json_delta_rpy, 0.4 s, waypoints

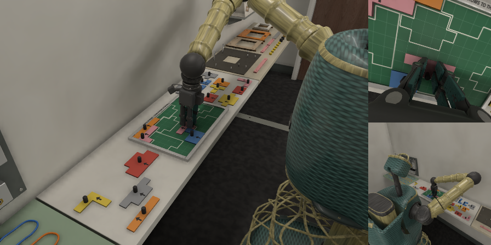R 561 -19 35, 5 -1 -100, -12 -99 0, 22. Camera 242 836 657, 30 -76 -57, -93 -37 1

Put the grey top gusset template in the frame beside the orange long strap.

{"arm": {"position": {"x": -1.3, "y": 0.2, "z": 11.7}, "rotation": {"roll": 0.1, "pitch": -0.1, "yaw": 0.0}, "grip": 0.25}}
